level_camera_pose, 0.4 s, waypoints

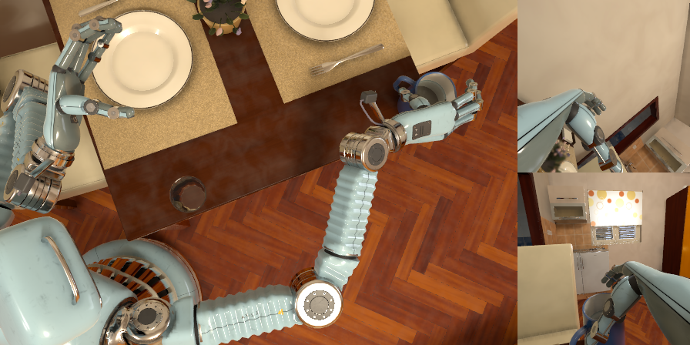R 373 1010 298, 11 71 70, 98 -18 3, 108, tips 16 23 126, 25 155 127, 7 155 127, -11 156 122, -28 156 103. L -213 738 251, 98 -16 13, 16 20 -97, 108, tips 16 -23 126, 25 -155 127, 7 -155 127, -11 -156 122, -28 -156 103. Camera 1148, 0 99 12, 100 0 0
R593753325511571570598482503108t500500500i500500500m500500500r500500500l500500500 L447685313598484513516520403108t500500500i500500500m500500500r500500500l500500500

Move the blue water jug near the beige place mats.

R593761326511571570598482503108t500503500i500497500m500497500r500497500l500499501
